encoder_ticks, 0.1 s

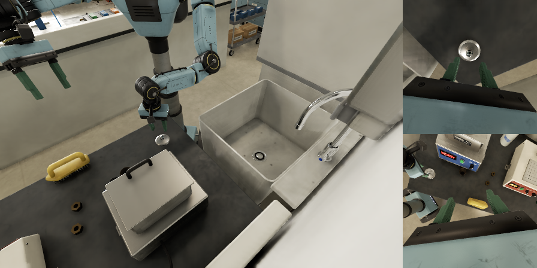R joints 88 28 -74 73 -96 78 -34, 610 -121 1233, 31 31 -90, 94 -24 24, 74. L joints 40 12 -47 79 36 -100 42, 473 100 942, 0 0 -100, 0 -100 0, 46. Torso joints 455. Camera 1006 361 1554, -64 -9 -76, -12 99 -2
3048,2369,1209,2882,960,2938,1659,74,2505,2188,1512,2949,2460,908,2530,46,455

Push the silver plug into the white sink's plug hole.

3049,2369,1209,2882,960,2938,1658,74,2501,2186,1509,2935,2456,922,2525,46,455
